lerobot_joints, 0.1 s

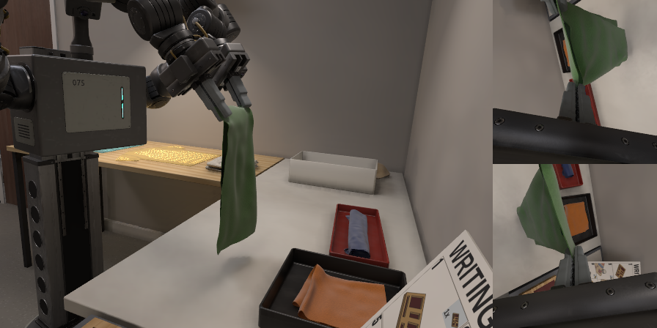R joints 123 20 -109 83 -57 7 54, 694 -108 1121, 55 26 -79, 78 17 60, 3. L joints 125 4 -103 81 -71 -1 62, 657 12 1134, 62 -10 -78, -74 26 -62, 2. Torso joints 655. Base. Camera 1070 -581 1161, -55 81 -22, 82 57 5
{"right_j1.pos": 123.1, "right_j2.pos": 19.7, "right_j3.pos": -108.6, "right_j4.pos": 82.9, "right_j5.pos": -57.0, "right_j6.pos": 7.2, "right_j7.pos": 54.2, "right_grip.pos": 2, "left_j1.pos": 124.8, "left_j2.pos": 3.5, "left_j3.pos": -102.9, "left_j4.pos": 80.7, "left_j5.pos": -71.0, "left_j6.pos": -0.5, "left_j7.pos": 62.0, "left_grip.pos": 2, "t1.pos": 654.9, "forward.pos": 0.0, "left.pos": 0.0, "turn_left.pos": 0.0}

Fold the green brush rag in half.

{"right_j1.pos": 122.8, "right_j2.pos": 19.4, "right_j3.pos": -108.8, "right_j4.pos": 81.9, "right_j5.pos": -56.9, "right_j6.pos": 7.6, "right_j7.pos": 53.7, "right_grip.pos": 0, "left_j1.pos": 124.5, "left_j2.pos": 3.3, "left_j3.pos": -103.2, "left_j4.pos": 79.8, "left_j5.pos": -70.8, "left_j6.pos": -0.3, "left_j7.pos": 61.4, "left_grip.pos": 0, "t1.pos": 654.9, "forward.pos": -35.3, "left.pos": 0.0, "turn_left.pos": 0.0}
